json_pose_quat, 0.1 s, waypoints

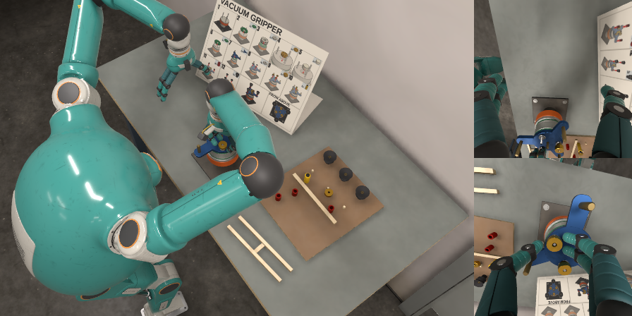R 385 -27 150, 0 0 -100, -32 95 0, 30, tips 0 -24 146, 12 23 147, -12 23 146. L 384 218 164, -1 0 -100, 100 9 -1, 126, tips 0 84 140, 12 -83 141, -12 -83 141. Base. Camera 63 -672 1284, 25 44 -86, 87 -50 0
{"right": {"position": [0.385, -0.027, 0.150], "rotation": [0.001, -0.161, 0.987, -0.001], "gripper": 0.030, "thumb": [0.000, -0.024, 0.146], "index": [0.012, 0.023, 0.147], "middle": [-0.012, 0.023, 0.146]}, "left": {"position": [0.384, 0.218, 0.164], "rotation": [0.004, -0.676, -0.737, 0.003], "gripper": 0.126, "thumb": [0.000, 0.084, 0.140], "index": [0.012, -0.083, 0.141], "middle": [-0.012, -0.083, 0.141]}, "base": [0.000, 0.000, 0.000]}

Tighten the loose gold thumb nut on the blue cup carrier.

{"right": {"position": [0.385, -0.027, 0.156], "index": [0.012, 0.024, 0.147]}, "left": {"rotation": [0.002, -0.677, -0.736, 0.001], "thumb": [0.000, 0.085, 0.140], "index": [0.012, -0.082, 0.142], "middle": [-0.012, -0.083, 0.142]}}
